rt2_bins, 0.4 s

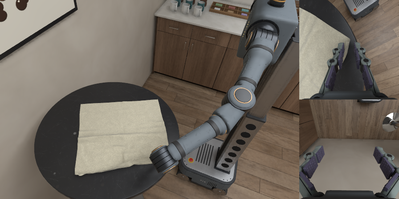R 402 -336 1418, 0 0 -100, 0 100 0, 106. L 270 657 1128, -1 -52 -85, -86 45 -26, 22. Camera 223 1088 1908, 22 -65 -73, -92 -38 5

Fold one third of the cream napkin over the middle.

0 128 128 128 128 128 128 0 165 127 138 162 137 90 211
